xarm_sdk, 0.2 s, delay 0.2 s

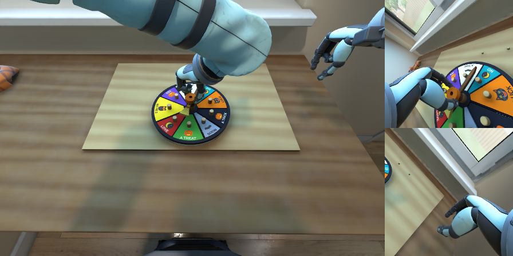R 579 -293 923, 0 1 -100, 100 0 0, 14, tips 13 21 105, 13 58 106, 5 37 62. L 562 4 855, 0 0 -100, -58 -81 0, 13, tips 8 -20 104, 16 -55 105, 6 -38 59. Base. Head 0 35. Camera 269 -2 1155, 54 0 -84, 0 -100 0
right.set_servo_cartesian([579.1, -292.6, 922.6, 179.8, -0.3, 90.3])
right.set_gripper_position(142)
right.move_thumb(12.9, 21.0, 104.7)
right.move_index(13.2, 57.6, 106.0)
right.move_middle(5.1, 36.7, 62.2)
left.set_servo_cartesian([562.1, 4.0, 854.9, -179.9, 0.1, -35.7])
left.set_gripper_position(141)
left.move_thumb(8.4, -20.5, 104.3)
left.move_index(16.3, -55.2, 105.3)
left.move_middle(5.6, -37.7, 58.7)
base.move(0.0, 0.0, 0.0)
head.move(0.1, 35.5)

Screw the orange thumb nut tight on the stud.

right.set_gripper_position(145)
right.move_thumb(13.0, 20.8, 104.7)
right.move_index(13.2, 57.7, 105.9)
right.move_middle(4.7, 37.0, 61.5)
left.set_servo_cartesian([562.0, 4.3, 854.8, -179.9, 0.1, -35.8])
left.set_gripper_position(203)
left.move_thumb(6.8, -16.6, 104.3)
left.move_index(18.5, -60.1, 105.3)
left.move_middle(5.5, -37.8, 58.0)
